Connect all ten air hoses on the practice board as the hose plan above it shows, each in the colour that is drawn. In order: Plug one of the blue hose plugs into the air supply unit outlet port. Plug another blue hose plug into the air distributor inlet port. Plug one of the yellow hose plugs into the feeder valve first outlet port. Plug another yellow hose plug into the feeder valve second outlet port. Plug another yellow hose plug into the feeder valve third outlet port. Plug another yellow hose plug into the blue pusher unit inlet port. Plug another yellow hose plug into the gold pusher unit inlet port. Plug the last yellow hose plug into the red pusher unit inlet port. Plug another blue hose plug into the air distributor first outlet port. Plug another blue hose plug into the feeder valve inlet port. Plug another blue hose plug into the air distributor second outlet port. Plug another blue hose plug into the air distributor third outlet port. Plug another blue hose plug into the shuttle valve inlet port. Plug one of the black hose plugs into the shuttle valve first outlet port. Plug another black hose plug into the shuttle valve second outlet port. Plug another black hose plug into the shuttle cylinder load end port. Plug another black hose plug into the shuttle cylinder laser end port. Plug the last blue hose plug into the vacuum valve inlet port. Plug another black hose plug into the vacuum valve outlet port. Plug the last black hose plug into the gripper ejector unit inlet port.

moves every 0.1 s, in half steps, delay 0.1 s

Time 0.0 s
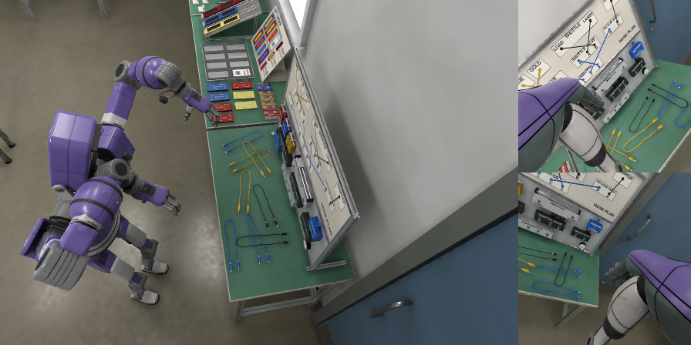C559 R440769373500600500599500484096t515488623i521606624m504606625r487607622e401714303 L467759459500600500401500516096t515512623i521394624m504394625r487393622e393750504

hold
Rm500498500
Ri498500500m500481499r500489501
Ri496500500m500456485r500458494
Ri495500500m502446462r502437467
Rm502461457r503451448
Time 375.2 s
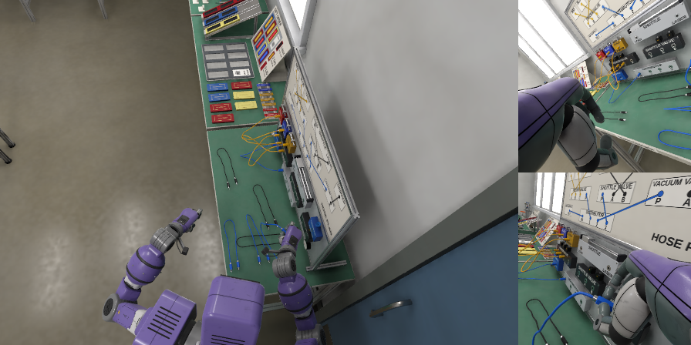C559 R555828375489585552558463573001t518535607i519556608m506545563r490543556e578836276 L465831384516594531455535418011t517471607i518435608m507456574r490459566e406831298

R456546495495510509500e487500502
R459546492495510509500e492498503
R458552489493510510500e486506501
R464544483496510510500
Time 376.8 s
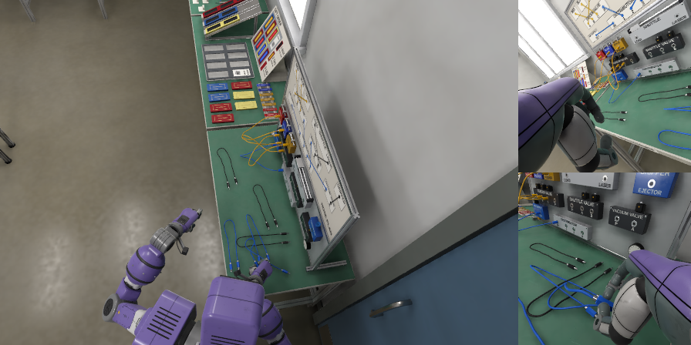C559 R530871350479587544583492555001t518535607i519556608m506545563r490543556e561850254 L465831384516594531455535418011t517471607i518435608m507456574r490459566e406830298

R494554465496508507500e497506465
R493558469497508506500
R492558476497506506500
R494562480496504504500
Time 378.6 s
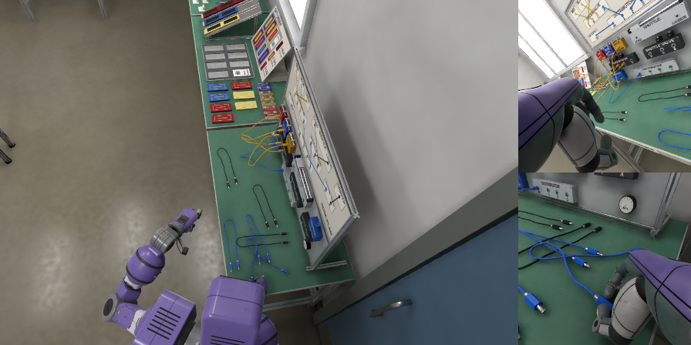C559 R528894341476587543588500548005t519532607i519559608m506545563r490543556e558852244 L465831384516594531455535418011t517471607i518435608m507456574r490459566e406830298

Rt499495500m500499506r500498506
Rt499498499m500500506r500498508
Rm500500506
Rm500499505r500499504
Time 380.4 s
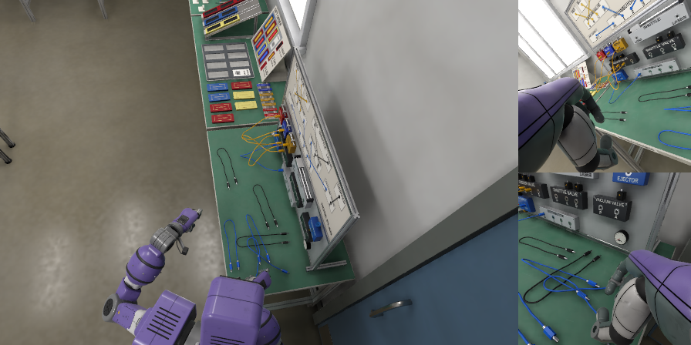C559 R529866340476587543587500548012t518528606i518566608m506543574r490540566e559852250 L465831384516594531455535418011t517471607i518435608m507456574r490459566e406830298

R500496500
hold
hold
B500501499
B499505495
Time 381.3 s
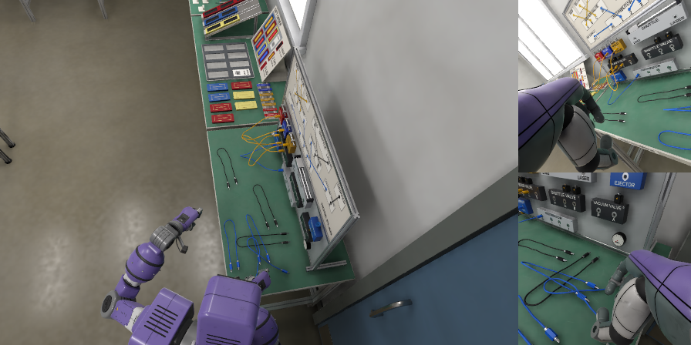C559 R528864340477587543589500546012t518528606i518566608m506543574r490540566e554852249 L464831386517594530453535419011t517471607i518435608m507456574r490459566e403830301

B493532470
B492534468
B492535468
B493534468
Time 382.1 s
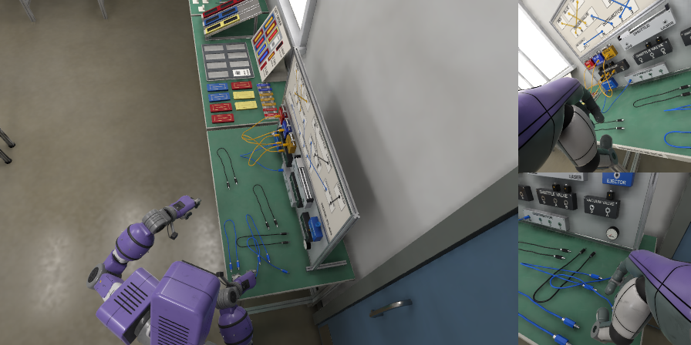C559 R514864341486587547596500528012t518528606i518566608m506543574r490540566e523852246 L461831398522594526438535429011t517471607i518435608m507456574r490459566e385830327

B497512489
B499505495
B501503496
B502507490
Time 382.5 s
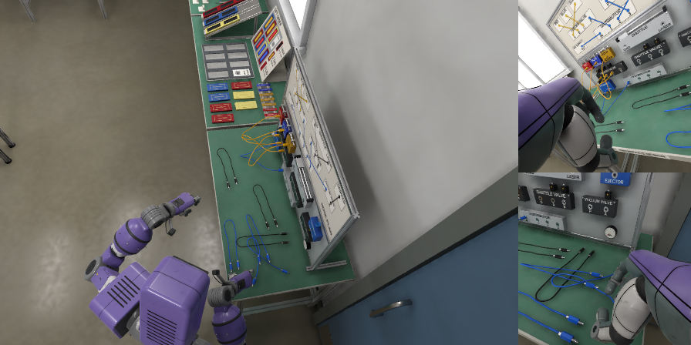C559 R512864341487587547597500526012t518528606i518566608m506543574r490540566e519852247 L461831400523594526436535431011t517471607i518435608m507456574r490459566e383830330

B503513481
B505519472
B507524465
B508528460
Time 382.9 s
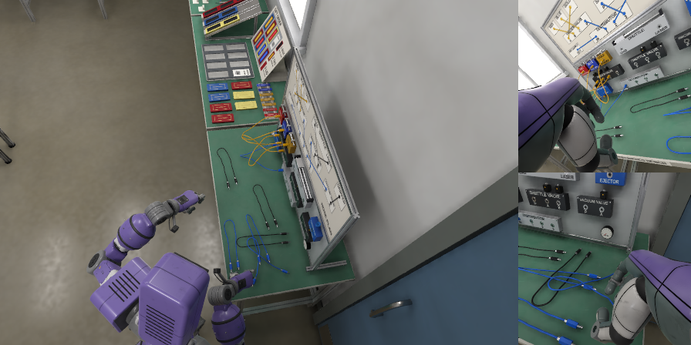C559 R514864342490587548598500520012t518528606i518566608m506543574r490540566e516852248 L465831403525594525433535435011t517471607i518435608m507456574r490459566e384830338

B509532454
R499500501 B510534450
B511535449
B511535449
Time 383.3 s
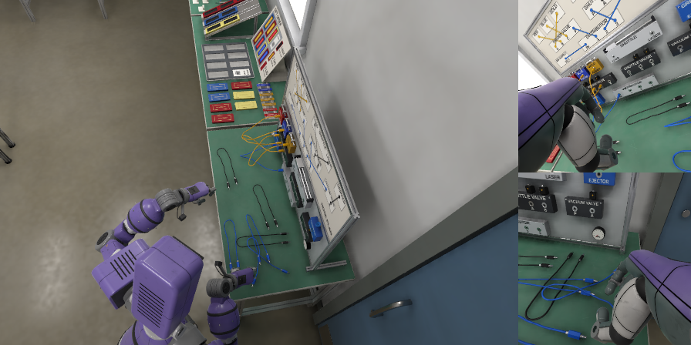C559 R516864346496587549600500507012t518528606i518566608m506543574r490540566e505852252 L476831413528594521425535444011t517471607i518435608m507456574r490459566e387830360

B510534450
B510532452
B509529456
B508526461
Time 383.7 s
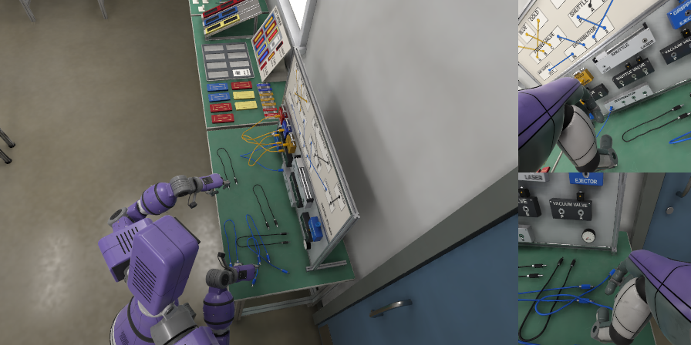C559 R519864350504587549600500492012t518528606i518566608m506543574r490540566e494852259 L490831423530594517417535456011t517471607i518435608m507456574r490459566e394830383

B506522468
B505518474
B503512483
B501505492
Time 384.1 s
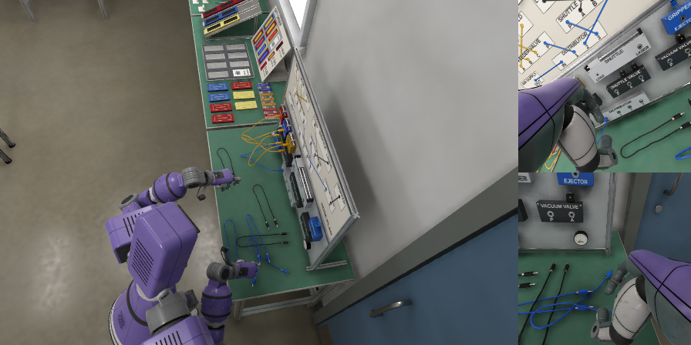C559 R522864353509587548598500481012t518528606i518566608m506543574r490540566e487852265 L501831428532594513413535466011t517471607i518435608m507456574r490459566e401830400

B500503496
B502506495
B504512489
B505519483
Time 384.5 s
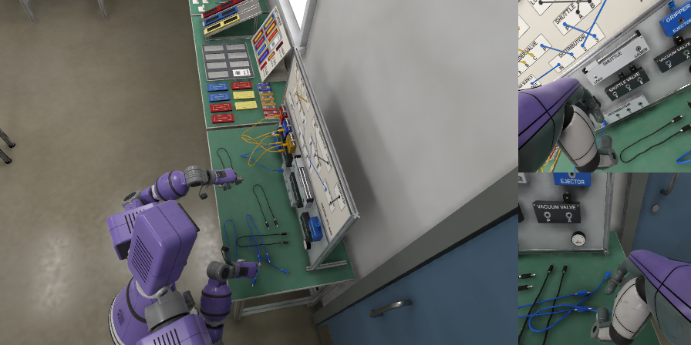C559 R522864353510587548598500479012t518528606i518566608m506543574r490540566e486852267 L503831428532594513412535467011t517471607i518435608m507456574r490459566e402830403

B507524477
B509528473
B509531471
B510534468
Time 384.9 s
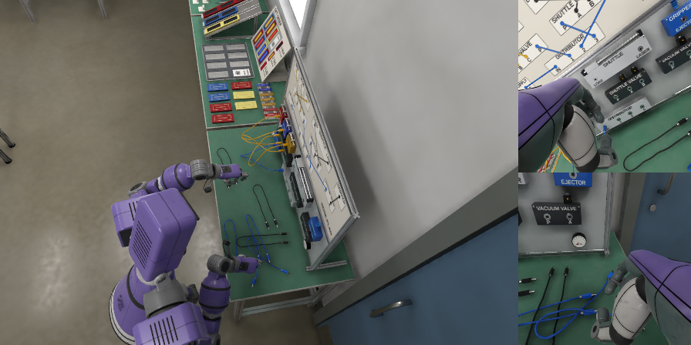C559 R524864359513587547596500472012t518528606i518566608m506543574r490540566e481852276 L510831436533594510410535474011t517471607i518435608m507456574r490459566e408830418

B511535467
B511535467
B510533469
B509531471
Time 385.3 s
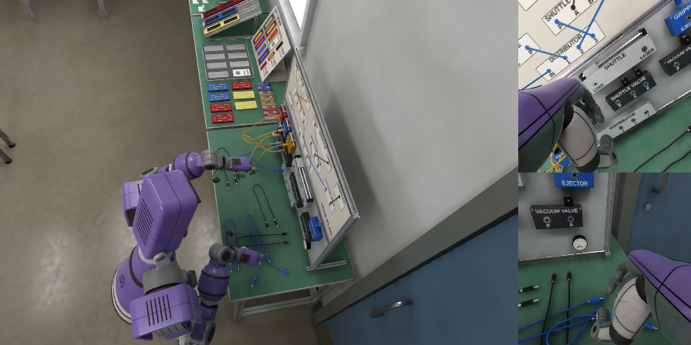C559 R526864366517587546593500464012t518528606i518566608m506543574r490540566e476852285 L519831444534594507408535482011t517471607i518435608m507456574r490459566e415830432

B508527474
B507522479
B505517483
B503512489
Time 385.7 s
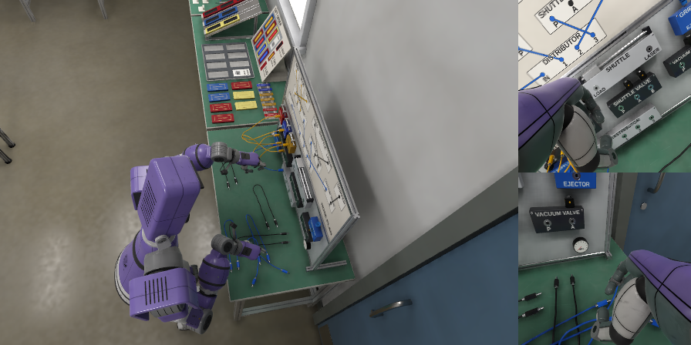C559 R529864372521587544590500456012t518528606i518566608m506543574r490540566e472852296 L528831450534594504407535490011t517471607i518435608m507456574r490459566e425830449

B501506495
hold
hold
hold
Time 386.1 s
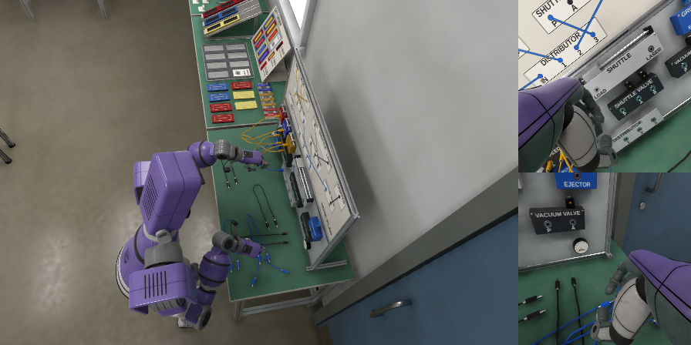C559 R529864373522587544589500455012t518528606i518566608m506543574r490540566e472852298 L530831451534594504407535491011t517471607i518435608m507456574r490459566e425830450

hold
hold
R505498480503494497500 L499506483499502501500
R511496458505488494500 L498512460497506503500
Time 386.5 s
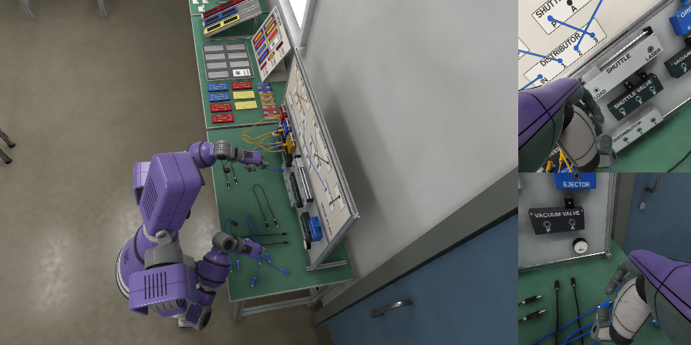C559 R530864372522587544590500455012t518528606i518566608m506543574r490540566e472851295 L530831451534594504407535491011t517471607i518435608m507456574r490459566e426831450

R517496437510480493500 L497518438495508506500
R521496421512474490500e500466367 L497524421493510507500
R519496417512472490500 L499524418493512507500
R519494420512472490500 L501526419493512507500
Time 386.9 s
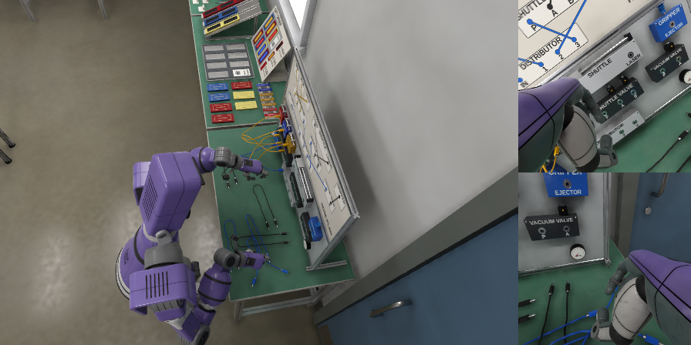C559 R533863360520583552595497468012t518528606i518566608m506543574r490540566e471848277 L529835438531595499405531495011t517471607i518435608m507456574r490459566e427833448

R522494425514472488500 L501528422492512509500
R530496429514472488500e504414389 L502528421492512509500
R537500436514472488500 L501528416493512507500
R539502446514472488500 L501526414493512507500
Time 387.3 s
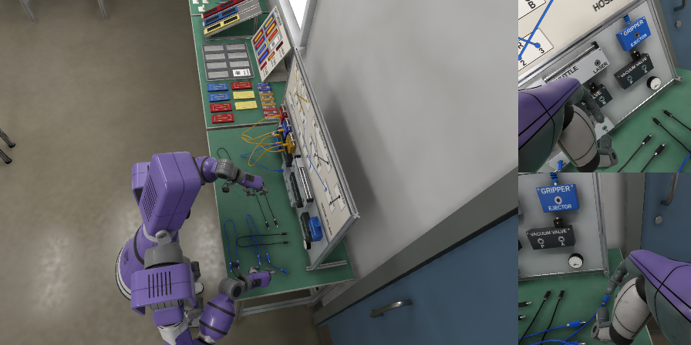C559 R539862342514575564599490491012t518528606i518566608m506543574r490540566e472827245 L529842418524597490403524503011t517471607i518435608m507456574r490459566e432838443

R539504452512472490500 L499526415492510509500
R539504452512472490500 L499530415490512507500
R540504453514472488500 L499532415492512506500
R538506456514472488500 L501532419493512507500t500501500i500499500e521526454
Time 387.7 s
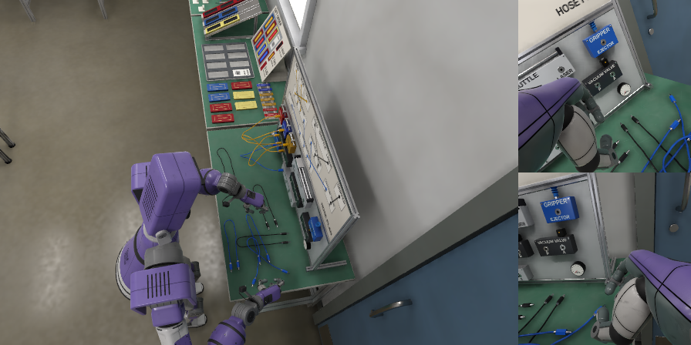C559 R547862332505568573598482511012t518528606i518566608m506543574r490540566e478813237 L529849398517597483402519510011t517471607i518435608m507456574r490459566e437843435

R539506454514472488500 L501536422492512509500
R539504452514472488500 L501540428492512509500
R538504453512472487500 L501542431493512507500
R538506456511472488500 L501546428492512509500
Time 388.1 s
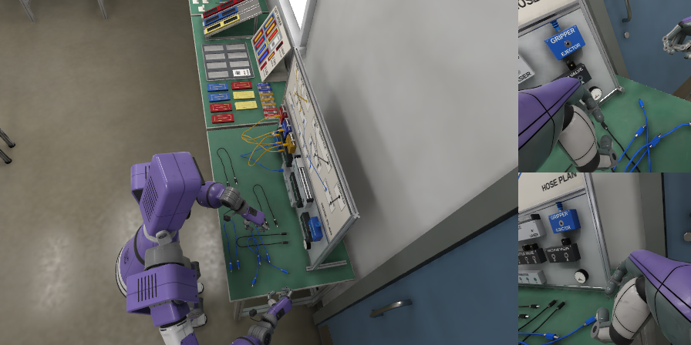C559 R554863323496561579592472526012t518528606i518566608m506543574r490540566e487805236 L529856383510597477403514517012t517472607i518434608m507456574r490459566e441847428

R541506456512470490500 L504552428490512507500
R541506456512472490500 L507552430492512506500
R541506456512474490500 L506548435493512507500
R541508456511474491500 L503542438493512507500
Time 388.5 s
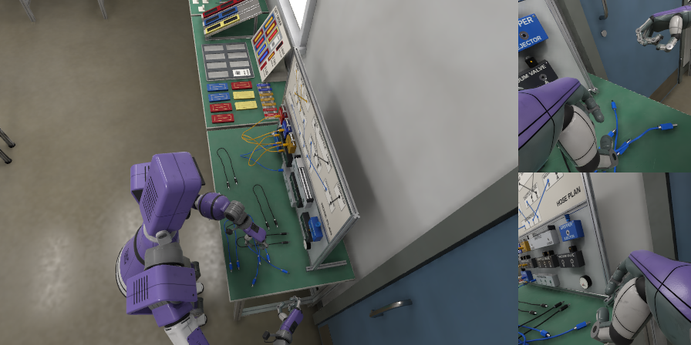C559 R564864312483554582581460543012t518528606i518566608m506543574r490540566e499809246 L530868366501595470404509527012t517472607i518434608m507456574r490459566e444850418

R532506465510480493500 L499540436492512509500
R522504476505486494500 L498542431490512507500
R511502488503492497500 L498542428490512507500e523500478
R503500497 L498542428493512507500e534494490
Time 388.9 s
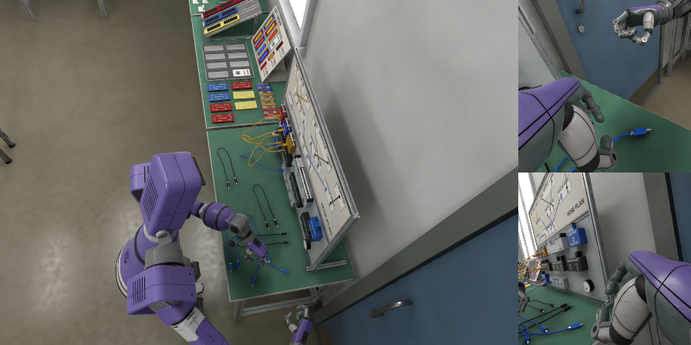C559 R569865306474550582572453551012t518528606i518566608m506543574r490540566e506813257 L530876353493594466406506534012t517472607i518434608m507456574r490459566e447851412

L500536441495510506500e532494492
L502524459496506504500e524496498
L501512479497502503500
hold
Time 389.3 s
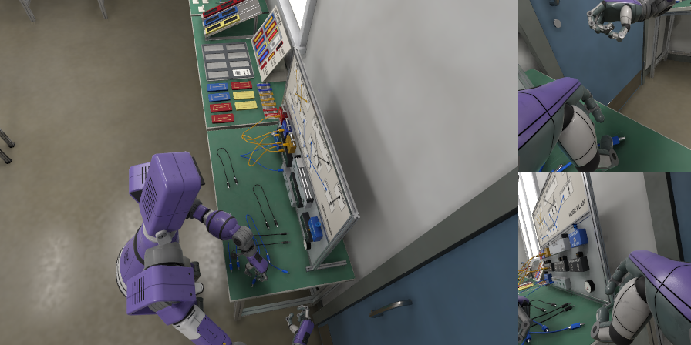C559 R570865305473550582572453552012t518528606i518566608m506543574r490540566e507814259 L530884339486592463409502541012t517472607i518434608m507456574r490459566e454850410

L500500500
hold
hold
L500504500503500497500e505498507
L500510500510498495500
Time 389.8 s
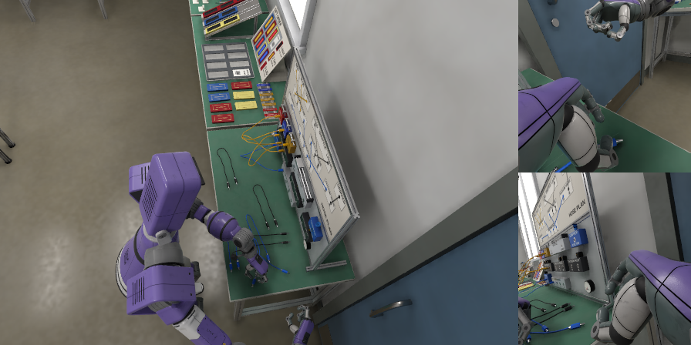C559 R570865305474550582572453551012t518528606i518566608m506543574r490540566e507814259 L530884339486591462409502541012t517472607i518434608m507456574r490459566e454850411

L501516501518496492500e509496505
L500520500524496489500
L501522501526496489500
L499524499526496489500
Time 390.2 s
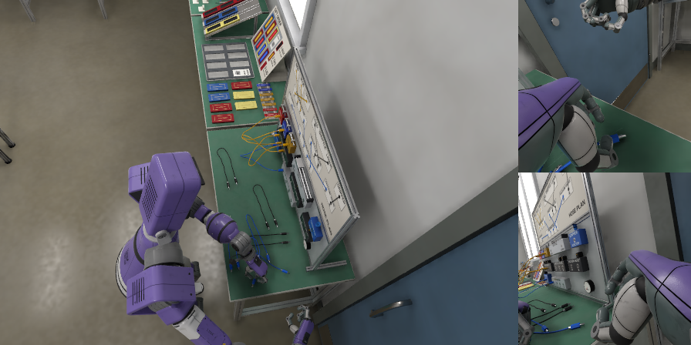C559 R570865305474550582572453551012t518528606i518566608m506543574r490540566e507814259 L530888340493597476408503539012t517472607i518434608m507456574r490459566e455850410

L501524501522496491500
L500526503515496492500
L502522504510498495500
L501516501
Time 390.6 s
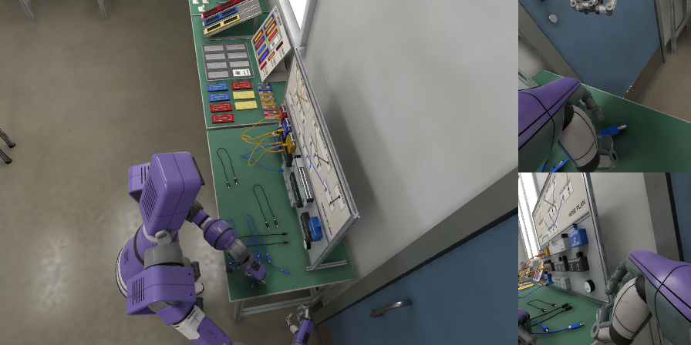C559 R570865305474550582572453551012t518528606i518566608m506543574r490540566e507814259 L530893341499599489407503536012t517472607i518434608m507456574r490459566e454851406

hold
L500502500
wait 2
Lt500499500i500501500
Lt500495500i500505500
hold
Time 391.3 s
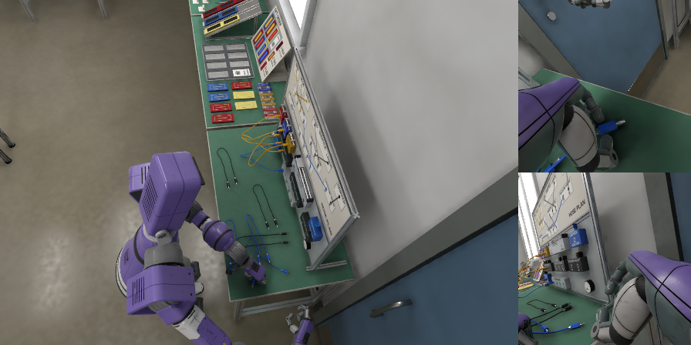C559 R570865305474550582572453551012t518528606i518566608m506543574r490540566e507814259 L531895341499600491407503537011t517472607i518435608m507456574r490459566e454851406

Li500505500
Lt500498500i501505500
Li501505500
Lt500498500i501505500
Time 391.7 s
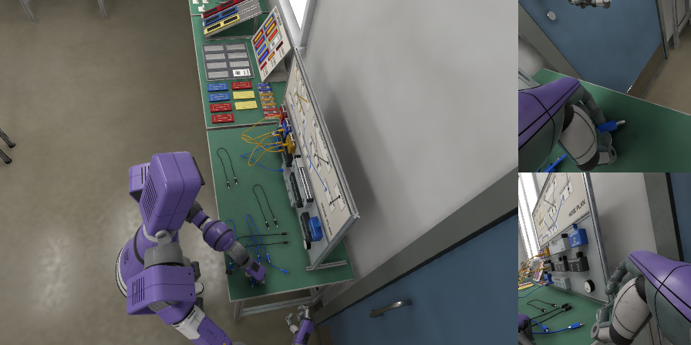C559 R570865305474550582572453551012t518528606i518566608m506543574r490540566e507814259 L531895341499600491407503537003t517467607i518441608m507456574r490459566e454851406

Lt500501499i500501499
Lt500498498i500502498m500500498r500500498
Lm500500497r500500497
Lt501496498i501504498m500500497r500500497
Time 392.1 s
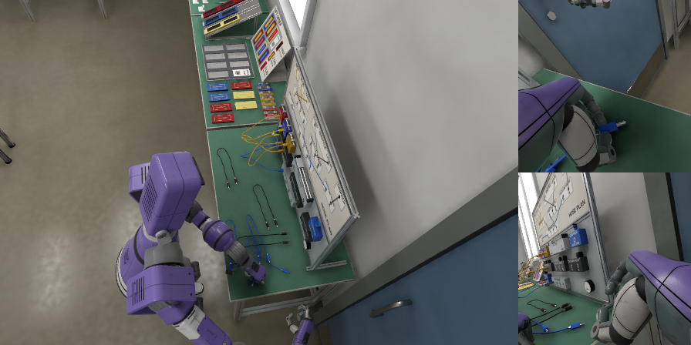C559 R570865305474550582572453551012t518528606i518566608m506543574r490540566e507814259 L531895341499600491407503537003t517467606i519443608m507456574r490459566e454851406

Lm500500497r500500497
Lm500500497r500500497
Lt500497499m500500497r500500497
Lm500500497r500500497
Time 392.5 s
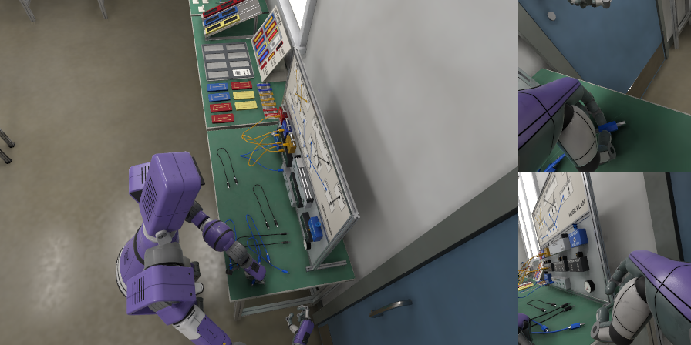C559 R570865305474550582572453551012t518528606i518566608m506543574r490540566e507814259 L531895341499600491407503537001t518466606i519443607m507456569r490459561e454851406

Lm500500497r500499498
hold
Lm500500498r500499499
L500494500t501494497i501507497
